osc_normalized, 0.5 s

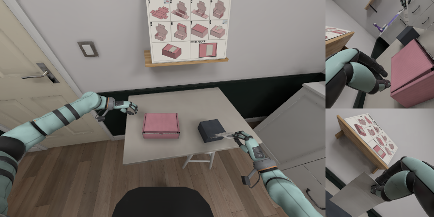R 359 -323 948, 81 16 -57, 56 11 82, 0, tips 13 35 103, 16 42 105, 4 43 105. L 517 162 924, 11 -41 -91, -24 88 -42, 6, tips 13 -30 104, 18 -48 105, 3 -49 106. Base. Head 0 42. Camera 127 0 1392, 67 0 -74, 0 -100 0

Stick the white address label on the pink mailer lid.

[0.152, 0.250, 0.011, 0.002, 0.016, 0.013, 1.00, 0.000, 0.000, 0.000, 0.000, 0.000, 0.000, 0.000, 0.000, 0.000, 0.001, -0.002, 0.000, 0.000, 0.000, 0.000, 0.85, 0.000, 0.000, 0.000, 0.000, 0.000, 0.000, 0.000, 0.000, 0.000, 0.000, 0.000, 0.000, 0.000, 0.000]
